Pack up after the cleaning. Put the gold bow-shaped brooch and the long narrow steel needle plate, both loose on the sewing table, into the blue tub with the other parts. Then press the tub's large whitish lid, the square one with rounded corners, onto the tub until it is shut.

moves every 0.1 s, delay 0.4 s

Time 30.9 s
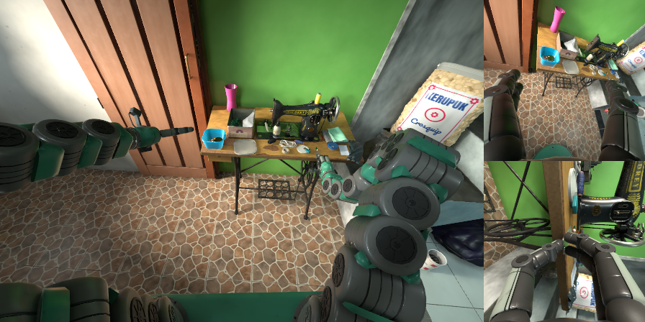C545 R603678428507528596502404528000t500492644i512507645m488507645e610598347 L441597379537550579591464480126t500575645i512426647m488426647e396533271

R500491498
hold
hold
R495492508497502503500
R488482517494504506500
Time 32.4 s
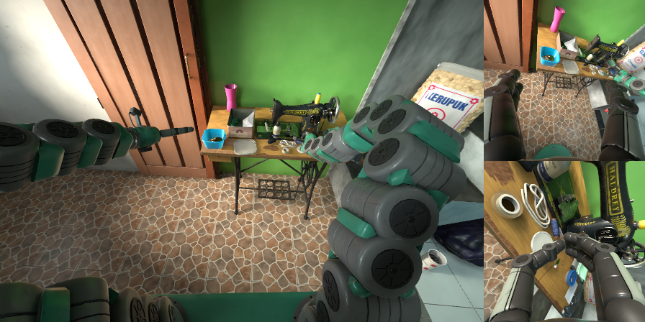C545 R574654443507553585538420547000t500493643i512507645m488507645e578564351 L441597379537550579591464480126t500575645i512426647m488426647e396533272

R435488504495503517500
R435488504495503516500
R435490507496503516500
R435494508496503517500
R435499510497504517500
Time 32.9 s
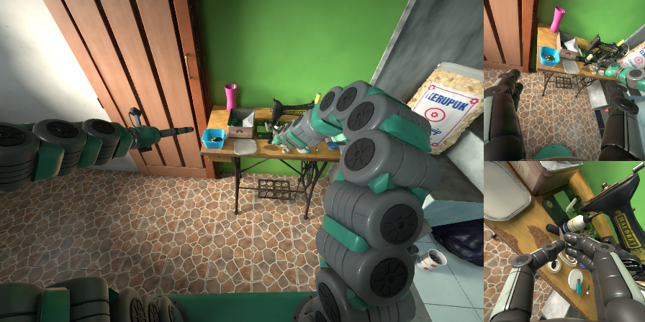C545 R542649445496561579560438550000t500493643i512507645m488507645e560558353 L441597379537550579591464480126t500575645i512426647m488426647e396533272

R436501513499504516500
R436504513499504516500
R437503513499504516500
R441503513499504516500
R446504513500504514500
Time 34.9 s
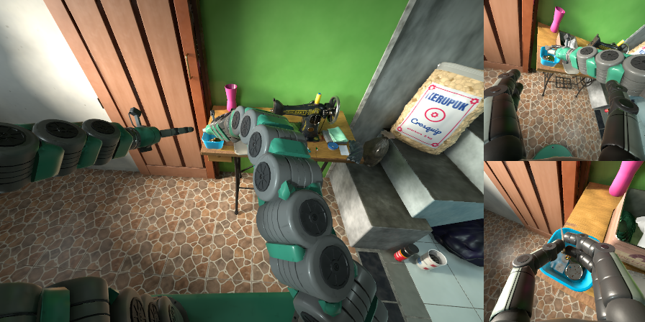C545 R460651459466556576591500541000t500492644i512507645m488507645e507577360 L441597379537550579591464480126t500575645i512426647m488426647e396533272

R500513502t500506497i500494497m500494497
Rt500502499i500498499m500498499
R500502500t500499500i500501500m500501500
Rt500499500i500501500m500502500
Rt500498500i500502500m500502500
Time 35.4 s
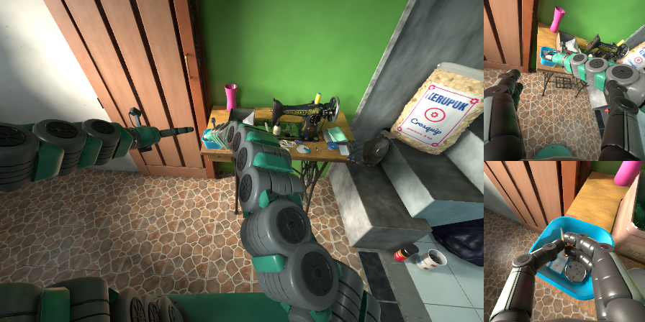C545 R459661460466556576591500541000t500492644i512507646m488507645e502588359 L441597379537550579591464480126t500575645i512426647m488426647e396533271

Rt500498500i500502500m500502500
Rt500495500i500506500m500505500
Rt500495501m500506501
Rt500495501i500505501
Ri500503501
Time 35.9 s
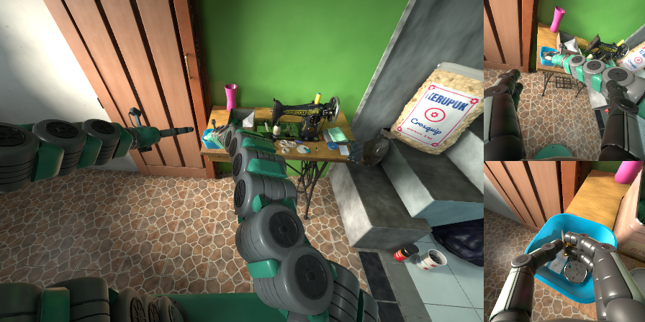C545 R459663460466556576591500541001t500490644i512508646m488509646e502589358 L441597379537550579591464480126t500575645i512426647m488426647e396533271

Rm500502500
Rt500499500i500502500
Rt500499500m500501500
Ri500501500
hold
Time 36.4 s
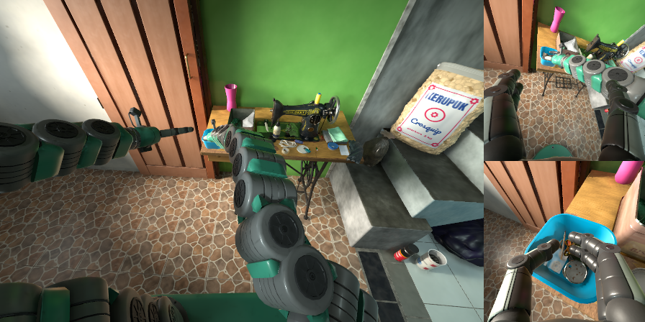C545 R459662460467556576591500541014t500484645i512515647m488515646e502589358 L441597379537550579591464480126t500575645i512426647m488426647e396533271

hold
R501488497
R503475493
R505464489
R510460486498500500500t500498500i500502500m500502500
R525464479497502499500
R539473471495504499500t500497500i500503500m500503500 L502501501t500497500i500503500m500503500
R549478467493505498500t500496500i500504500m500504500 L508508505499501498500t500496501i500503501m500503501
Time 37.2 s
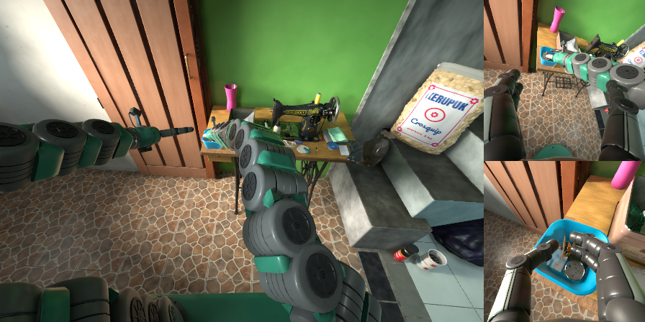C545 R460653458467555576592500540015t500483645i512516647m488516646e507579359 L441597379537550579591464480126t500575645i512426647m488426647e396533271

R555479465492506497500i500503500 L517517510498502497500t500487504i500510503m500510503
R561481466491507497500t500496500i500504500m500505500e527453475 L527527516497503495500t500497500i500504500m500504500
R563484471492508498500m500503500e522459475 L535535521496503493500t500493499i500508499m500508499
R567488482493509498500t500497500i500503500m500503500e518468480 L541540524496503492500t500494497i500507498m500507498
R572496493493509498500t500497500i500503500m500503500e515478488 L545543526496504492500t500492499i500509499m500509499
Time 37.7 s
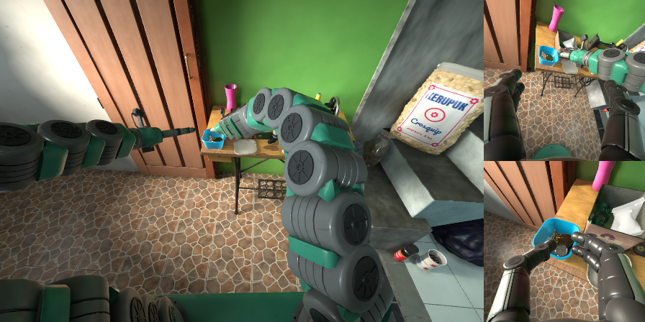C545 R477639445472560575594500534022t500480645i512519647m488519646e521559354 L443599381539550578590462480126t500572646i512428647m488428647e396534273

R572498500494509499500e513484493 L546544527496504492500t500493499i500510499m500510499
R571500502495510499500t500498500i500502500m500502500e508489496 L544544527495503492500t500493500i500511500m500511500
R564501502496509500500i500502500e503494497 L539540523496498491500t500494500i500512500m500512500
R556501502497508500500m500501500e500498498 L534534519496493490500t500494500i500513500m500513500e514544533
R553501502497507500500t500498500i500502500m500502500e502501500 L531531517496489489500t500493500i500512500m500512500e520535531
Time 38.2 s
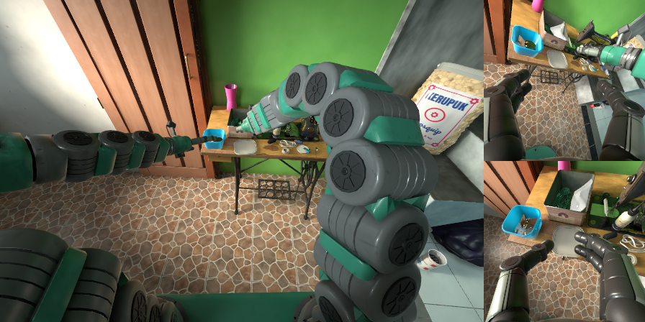C545 R514632435486569571598501518032t500475645i512524647m488524646e539540343 L466621394552549570581447476099t500559646i512443647m488443647e393556304

R560499502496508499500e506503501 L530527516496485487500t500492500i500512500m500512500e526530529
R563499502496508500500e512504503 L528524514497481486500t500492500i500505500m500505500e530528527
R556500502497507500500i500501500e515505504 L521518511497481487500t500491500i500505500m500505500e530520522
R546500502498506500500e515504505 L516515508497482489500t500491500i500504500m500504500e533507522
R538499502498505500500t500499500i500501500m500501500e514503504 L514513507497483490500t500491500e545488526
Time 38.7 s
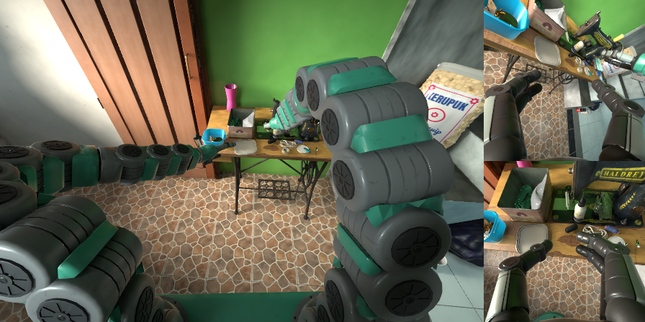C545 R546632437497573568600501503036t500473645i512526647m488526647e542538342 L484639404553544572571430490072t500549646i512460647m488460647e402577323

R533498503499505500500 L514511507498483490500t500494499i500506499m500506499e556479528
R530498502499504500500 L515510507498482490500t500499500i500501500m500501500e553490521
R525499501499503500500 L516512508497480489500t500498500i500501500m500501500e549505515
R520500501499503500500 L517515509496478488500i500498500m500498500e553511513
R513500501 L518516509496477487500i500499500m500499500e558510511
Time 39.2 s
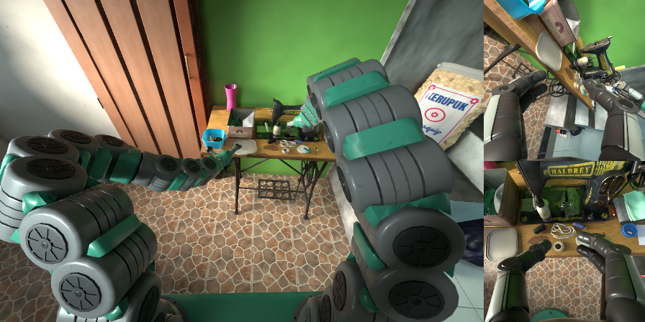C545 R569632437504576565600501493038t500472645i512527647m488527647e548540344 L492647409539540583556418513055t500538646i512466647m488466647e416581333

L518516509497477487500e560509508
L517515511497477488500e560508506
L517517512496478488500e561505504
L513518517496480489500e559502505
L509521525496484492500e556501508
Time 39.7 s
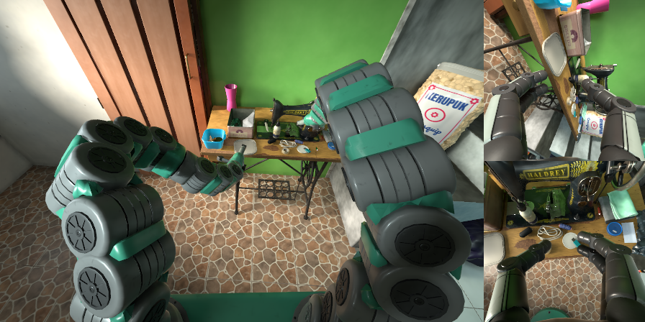C545 R580631438507577564599501488039t500471645i512528647m488528647e554542346 L501655414514540591525410536052t500535646i512467646m488467646e449582343

L505522531496489495500e550500511
L502521532496494497500e536503513
L500515528497498498500
L499512521498499499500
L499507514
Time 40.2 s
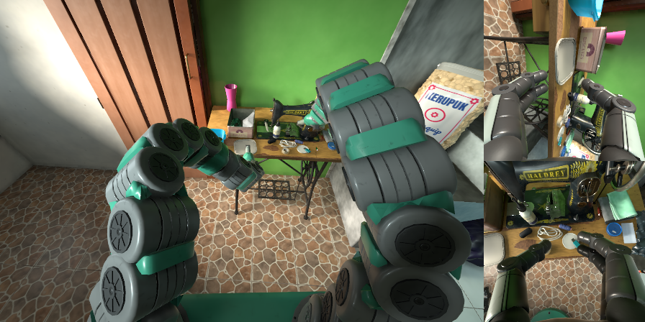C545 R579631438508577564599500488039t500471645i512528647m488528647e554542346 L507666424495546589499411546051t500535646i512467646m488467646e472584346

L499502506499500500500
L500499502
hold
hold
hold
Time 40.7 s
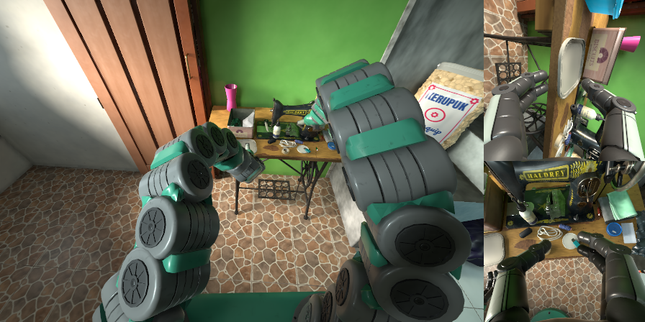C545 R579631438507577564599500488039t500471645i512528647m488528647e554542346 L507673435492550586495413550051t500535646i512467646m488467646e484587351

L499510504
L499521508
L499524508501500500500
L499520504
L499513497502500500500
L500508492502500500500
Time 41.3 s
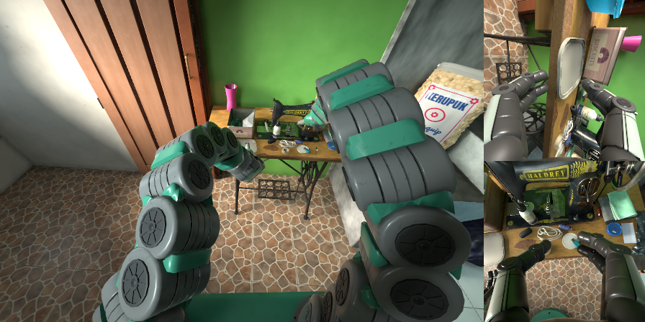C545 R580631438507577564599500488039t500471645i512528647m488528647e554542346 L507674436493550586496414550051t500535646i512467646m488467646e484588351

L500505488503500501500
L501503486503500501500
L501502486503500500500
L501500489504500500500
L501499495505500500500
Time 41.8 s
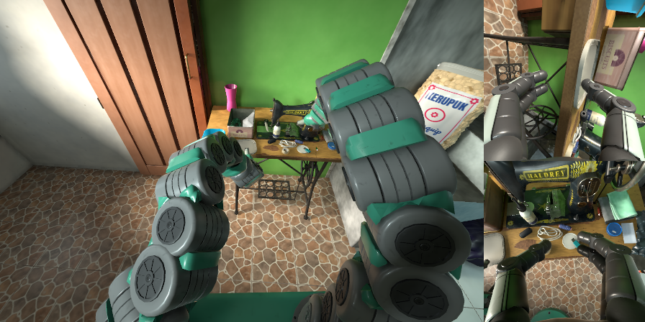C545 R579631438507577564599500488039t500471645i512528647m488528647e554542346 L507683436493548587496412548051t500535646i512467646m488467646e487596352

L501497500506500501500t500497500i500502500m500502500
L500496502507500501500i500501500m500501500
L500496503507500501500t500492498i500506499m500506499
L500496503507500501500t500496500i500504500m500504500
L500497503507500501500t500493500i500507500m500507500
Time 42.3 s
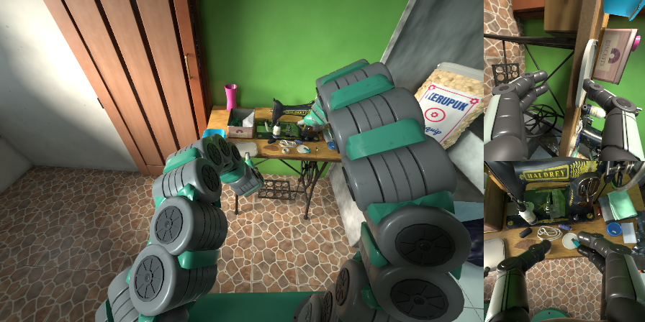C545 R580631438507577564599500488039t500471645i512528647m488528647e554542346 L507683431492541591496409541052t500535646i512467646m488467646e486600350

L500497503507500500500t500491501i500510501m500510501
L500496503507500500500t500496500i500502500m500502500
L500496502507500500500t500499500i500501500m500501500
L500498501506500500500t500496500i500504500m500504500
L500498501
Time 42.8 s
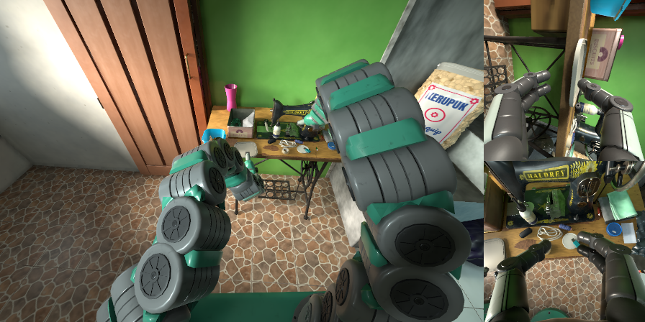C545 R579631438507577564599500488039t500471645i512528647m488528647e554542346 L507681432492531595498405530040t500529645i512472646m488472646e488603350

L500498501
L500498501t500495500i500505500m500505500
Lt500495500i500505500m500505500
Lt500495500i500505500m500505500
Lt500495500i500505500m500505500
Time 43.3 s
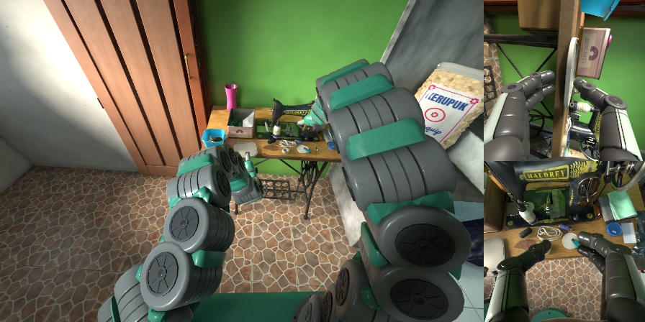C545 R579631438507577564599500488039t500471645i512528647m488528647e554542346 L507679433492521598498402521024t500521645i512479647m488479647e489607349

Lt500495500i500505500m500505500
L500499500t500495500i500505500m500505500
L500495500t500495500i500505500m500505500
L499490500t500495500i500505500m500505500
L500484499t500495500i500505500m500505500
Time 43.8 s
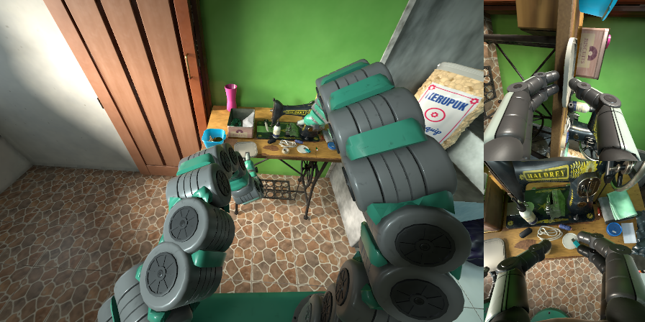C545 R579631438507577564599500488039t500471645i512528647m488528647e554542346 L507678434492521598498402520011t500514645i512486647m488486647e489607349

L500481498t500498499i500502499m500502499
L500486499t500491495i500507496m500507496
Lt500484490i500513493m500513493
Lt500480488i500516492m500516492
Lt500482490i500515493m500515493
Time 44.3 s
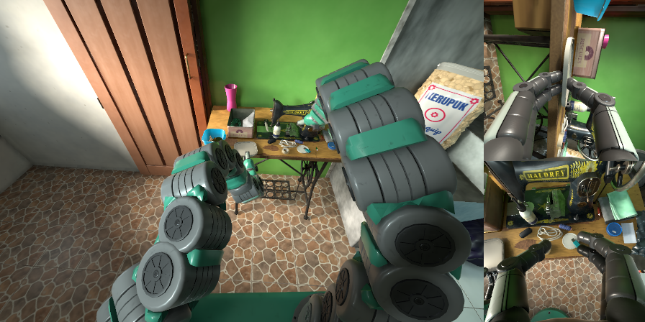C545 R579631438507577564599501488039t500471645i512528647m488528647e554542346 L507675433492521597498402521001t500509646i512491647m488491647e487604349

L500500500500500501500
L498496500501501506500
L497492500501502511500
L495488499501503516500e502489504
L495484498501504521500
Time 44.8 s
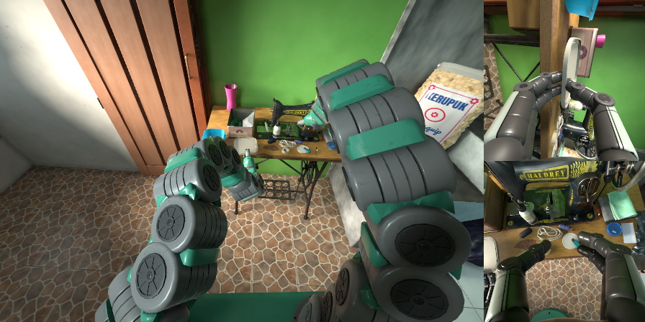C545 R579631438507577564599500488039t500471645i512528647m488528647e554542346 L507671433492521598498402521000t500506644i512492646m488492646e486601349

L493481499502505524500
L492479500502505526500
L491480499502505526500
L491481499502505526500
L489482499502504526500
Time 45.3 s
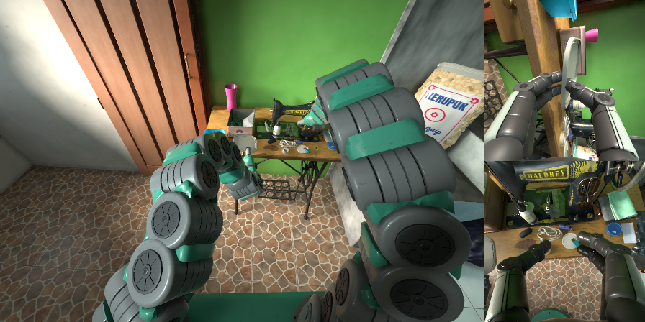C545 R580631438507577564599500488039t500471645i512528647m488528647e554542346 L505666432492518598521404519000t500506644i512492646m488492646e486597350

L487484499502504527500
L486486499502503527500
L486488498502503527500e507491496
L485489498502502527500e508492495
L484490498502502527500e506494495
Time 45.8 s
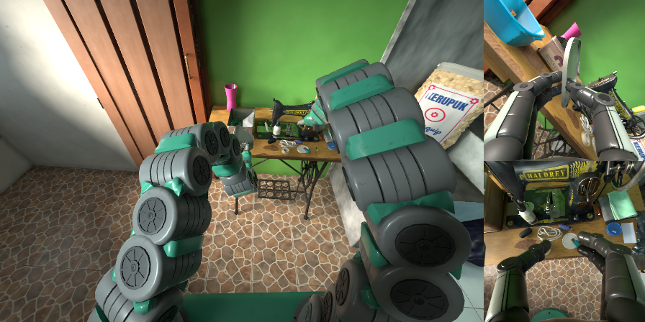C545 R579631438507577564599500488039t500471645i512528647m488528647e554542346 L500655432495510599568428511000t500506644i512492646m488492646e485587350

L483490498502502526500e505495495
L483490498502502526500e505496494
L483491498503502527500e506499494
L483493498503501527500
L483496498503501526500
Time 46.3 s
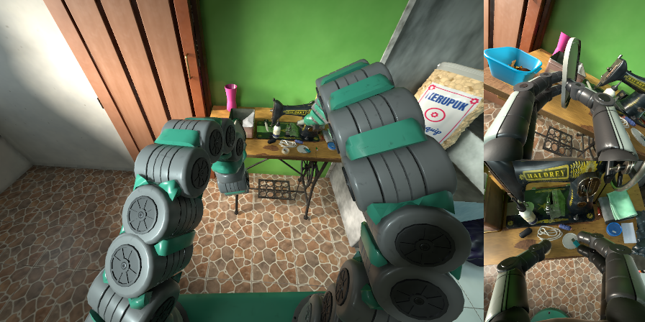C545 R580631438507577564599500488039t500471645i512528647m488528647e554542346 L492649431496505600593465506000t500506644i512492646m488492646e488584349

L483498499504500526500
L482501500505499527500
L483503500505499527500
L483505499506499526500
L482506500506499526500e503528502
